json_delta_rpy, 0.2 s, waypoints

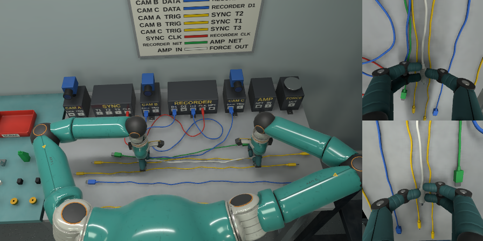R 386 -343 818, 0 0 -100, 100 -2 0, 4, tips 0 -12 129, 12 8 131, -12 10 131. L 394 75 823, 0 0 -100, -100 1 0, 5, tips 0 13 129, 12 -9 130, -12 -10 130. Base. Camera -201 -72 1913, 58 0 -81, -4 -100 -3

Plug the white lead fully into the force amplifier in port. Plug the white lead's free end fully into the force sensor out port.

{"right": {"position": {"x": 1.2, "y": -3.4, "z": -20.0}, "grip": 0.00, "thumb": {"thumb_x": 0.0, "thumb_y": 5.9, "thumb_z": -3.8}, "index": {"index_x": 0.0, "index_y": -4.7, "index_z": -2.4}, "middle": {"middle_x": 0.0, "middle_y": -5.7, "middle_z": -3.0}}, "left": {"position": {"x": 0.3, "y": 0.0, "z": -0.3}, "grip": 0.00, "thumb": {"thumb_x": 0.0, "thumb_y": -5.8, "thumb_z": -3.1}, "index": {"index_x": 0.0, "index_y": 3.7, "index_z": -2.0}, "middle": {"middle_x": 0.0, "middle_y": 4.7, "middle_z": -2.1}}, "base": {"forward": 0.2, "left": 0.0, "turn_left": 0.0}}
